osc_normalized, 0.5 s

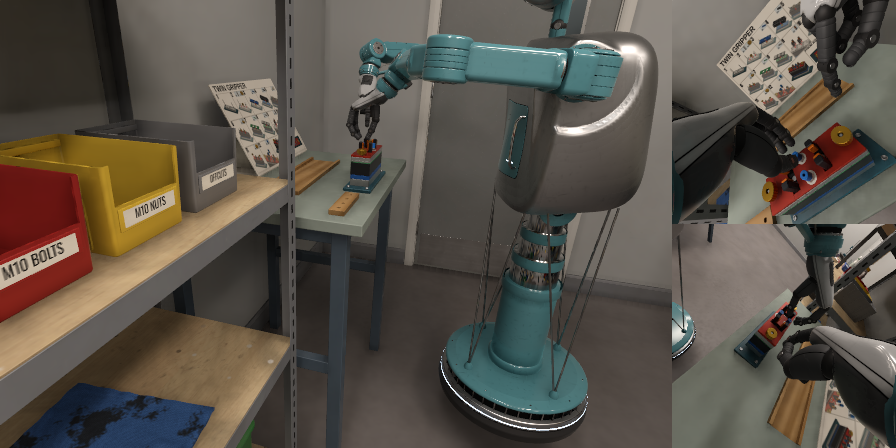R 553 -186 1013, -1 -12 -99, 16 98 -12, 0, tips 32 78 95, 29 110 121, 6 40 64. L 553 -15 991, 1 -1 -100, -99 16 -2, 12, tips 15 -33 124, 24 -60 125, 6 -60 125. Base. Camera 473 1230 1210, 11 -92 -37, -99 -13 3

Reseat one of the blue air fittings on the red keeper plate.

[0.000, 0.000, 0.000, 0.000, 0.000, 0.000, 1.00, 0.000, 0.000, 0.000, 0.000, 0.000, 0.000, 0.000, 0.000, 0.000, 0.004, 0.001, -0.086, -0.001, -0.005, 0.000, 0.83, 0.005, -0.014, 0.000, 0.000, 0.000, 0.000, 0.000, 0.006, 0.000, 0.000, 0.000, 0.000]
